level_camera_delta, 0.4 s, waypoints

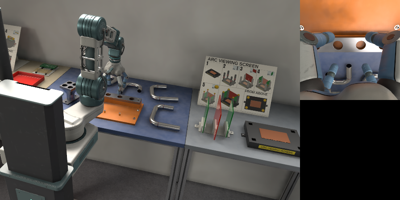R -136 726 1362, -1 100 1, -55 -1 83, 98, tips 0 -58 157, 58 0 157, 0 59 157, -59 0 157. Base. Camera 1695, 5 50 86, 100 -9 0

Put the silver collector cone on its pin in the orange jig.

R486496502500500499522t500488500i512500500m500511500r489500500 B500500501
